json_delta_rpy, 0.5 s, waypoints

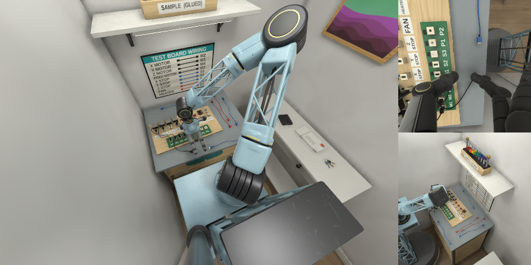R 444 33 133, -6 -16 -99, -100 8 5, 26, tips 0 -26 176, 30 125 157, 0 24 178, -30 125 157. Base. Camera 5 178 901, 50 -20 -84, -37 -93 0

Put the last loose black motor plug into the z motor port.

{"arm": {"position": {"x": -38.2, "y": 47.0, "z": -49.9}, "rotation": {"roll": -27.2, "pitch": 0.0, "yaw": -2.8}, "thumb": {"thumb_x": 0.0, "thumb_y": 0.1, "thumb_z": 0.1}, "index": {"index_x": 0.0, "index_y": 0.0, "index_z": 0.1}, "middle": {"middle_x": 0.0, "middle_y": 0.3, "middle_z": 0.1}, "ring": {"ring_x": 0.0, "ring_y": -0.3, "ring_z": 0.3}}, "base": {"forward": 0.1, "left": 0.0, "turn_left": 0.0}}
